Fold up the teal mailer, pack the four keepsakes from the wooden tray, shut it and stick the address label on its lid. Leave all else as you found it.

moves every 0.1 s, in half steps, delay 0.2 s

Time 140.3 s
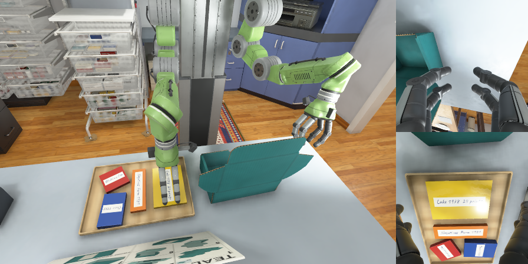C541 R483636348500600499521499402126t519400629i518601630m482599631r482401631e476579425 L605616376484595472597520512039t518527647i518473646m482472646r482527647e582586457

R500548503t500505504i500497501m500497501
R500540503i500498500
R500530503t500506503i500493504m500492504r500508504
R500524503t500511506i500483509m500481509r500519509
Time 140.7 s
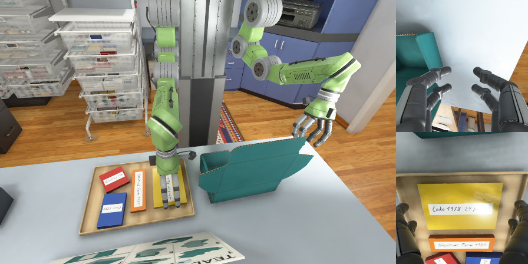C541 R483645349500600500521500402126t519405632i518595634m482592635r482408635e476584425 L605616376484595472597520512039t518527647i518473646m482472646r482527647e582586458

R501522502t500502502i500496502m500496502r500502501
R501514502t500507504i500489505m500490505r500509504
Rt500502502i500498501m500498502r500505503
Rt500502501i500498501m500497502r500506503
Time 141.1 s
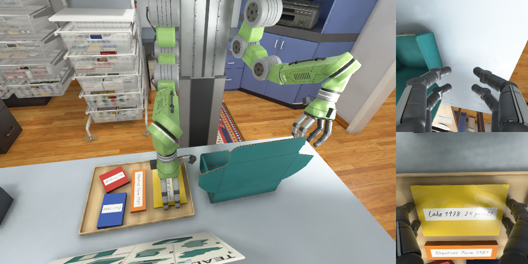C541 R484650349500600500521500402126t519412637i518585639m482584639r482412637e476586425 L605616376484595472597520512039t518527647i518473646m482472646r482527647e581586458

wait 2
R498504501m500498501
R498490501
R497470502
R498446501t500503502i500497502m500496502
